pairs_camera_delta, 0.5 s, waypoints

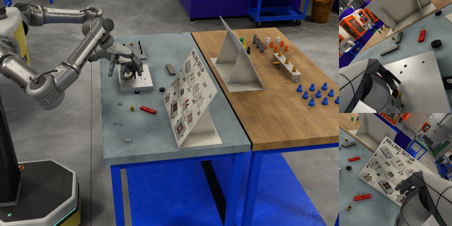R -191 -174 1700, -1 84 54, 99 -8 14, 104, tips 9 -10 133, 25 112 135, 7 113 135, -11 113 131. L -217 -186 2138, 4 82 57, -77 38 -51, 8, tips 17 -34 122, 18 -67 124, 7 -48 70, -11 -45 62. Base. Camera 1035, 0 -84 -54

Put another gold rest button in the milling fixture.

R: position x=+0 y=+0 z=+0 | L: position x=+0 y=-36 z=-12 grip=+7 thumb thumb_x=-1 thumb_y=+6 thumb_z=+0 index index_x=-1 index_y=-6 index_z=+0 middle middle_x=+0 middle_y=+1 middle_z=+3 ring ring_x=+0 ring_y=+1 ring_z=+3
